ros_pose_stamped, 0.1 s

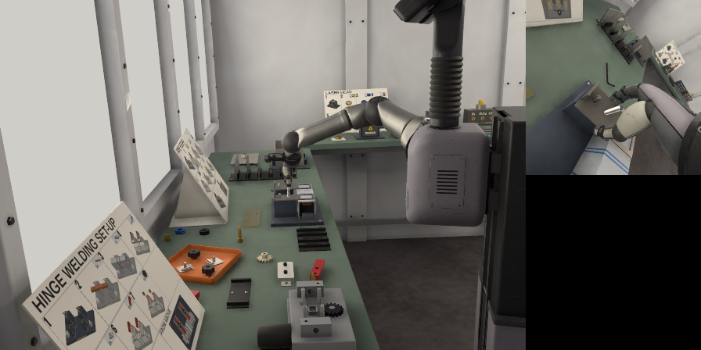R 529 -479 929, 2 0 -100, 25 -97 0, 50, tips 12 8 104, 20 71 105, 5 71 105, -9 36 47. Base. Camera 131 1129 1403, 28 -93 -25, -96 -28 -5
pose: {position: {x: 0.5290, y: -0.4786, z: 0.9289}, orientation: {x: 0.992, y: 0.128, z: 0.008, w: 0.000}}
gripper: {position: 0.0500}
thumb: {thumb_x: 0.0124, thumb_y: 0.0083, thumb_z: 0.1044}
index: {index_x: 0.0199, index_y: 0.0707, index_z: 0.1055}
middle: {middle_x: 0.0055, middle_y: 0.0710, middle_z: 0.1052}
ring: {ring_x: -0.0086, ring_y: 0.0363, ring_z: 0.0466}
base: {forward: 0.0000, left: 0.0000, turn_left: 0.000}

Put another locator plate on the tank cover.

pose: {position: {x: 0.5289, y: -0.4787, z: 0.9282}, orientation: {x: 0.992, y: 0.128, z: 0.008, w: 0.000}}
gripper: {position: 0.0375}
thumb: {thumb_x: 0.0124, thumb_y: 0.0072, thumb_z: 0.1044}
index: {index_x: 0.0199, index_y: 0.0718, index_z: 0.1055}
middle: {middle_x: 0.0055, middle_y: 0.0721, middle_z: 0.1052}
ring: {ring_x: -0.0086, ring_y: 0.0363, ring_z: 0.0465}
base: {forward: -0.0001, left: -0.0002, turn_left: 0.000}
